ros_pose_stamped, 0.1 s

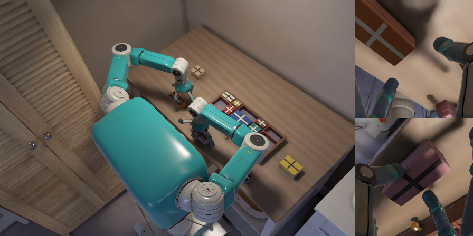R 306 76 49, 0 0 -100, 100 0 0, 34, tips 0 -24 123, 76 0 122, 0 24 123, -84 0 118. L 380 286 83, 0 0 -100, 100 0 0, 60, tips 0 37 123, 95 0 109, 0 -37 124, -95 0 109. Base. Camera -121 -517 1261, 27 50 -82, 77 -62 -13
right_pose: {position: {x: 0.3059, y: 0.0764, z: 0.0489}, orientation: {x: 0.706, y: 0.708, z: 0.000, w: 0.000}}
right_gripper: {position: 0.0345}
right_thumb: {thumb_x: 0.0000, thumb_y: -0.0239, thumb_z: 0.1231}
right_index: {index_x: 0.0760, index_y: 0.0000, index_z: 0.1218}
right_middle: {middle_x: 0.0000, middle_y: 0.0239, middle_z: 0.1231}
right_ring: {ring_x: -0.0838, ring_y: 0.0000, ring_z: 0.1181}
left_pose: {position: {x: 0.3796, y: 0.2859, z: 0.0826}, orientation: {x: -0.706, y: -0.708, z: 0.000, w: 0.001}}
left_gripper: {position: 0.0605}
left_thumb: {thumb_x: 0.0000, thumb_y: 0.0369, thumb_z: 0.1234}
left_index: {index_x: 0.0955, index_y: 0.0000, index_z: 0.1093}
left_middle: {middle_x: 0.0000, middle_y: -0.0370, middle_z: 0.1235}
left_ring: {ring_x: -0.0955, ring_y: 0.0000, ring_z: 0.1093}
base: {forward: 0.0000, left: 0.0000, turn_left: 0.000}

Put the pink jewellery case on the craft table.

right_pose: {position: {x: 0.3070, y: 0.0722, z: 0.0711}, orientation: {x: 0.706, y: 0.708, z: 0.000, w: 0.000}}
right_gripper: {position: 0.0551}
right_thumb: {thumb_x: 0.0000, thumb_y: -0.0369, thumb_z: 0.1230}
right_index: {index_x: 0.0880, index_y: 0.0000, index_z: 0.1148}
right_middle: {middle_x: 0.0000, middle_y: 0.0369, middle_z: 0.1231}
right_ring: {ring_x: -0.0918, ring_y: 0.0000, ring_z: 0.1131}
left_pose: {position: {x: 0.4034, y: 0.2383, z: 0.0828}, orientation: {x: -0.709, y: -0.705, z: 0.000, w: 0.001}}
left_gripper: {position: 0.0608}
left_thumb: {thumb_x: 0.0000, thumb_y: 0.0367, thumb_z: 0.1234}
left_index: {index_x: 0.0965, index_y: 0.0000, index_z: 0.1087}
left_middle: {middle_x: 0.0000, middle_y: -0.0366, middle_z: 0.1236}
left_ring: {ring_x: -0.0965, ring_y: 0.0000, ring_z: 0.1087}
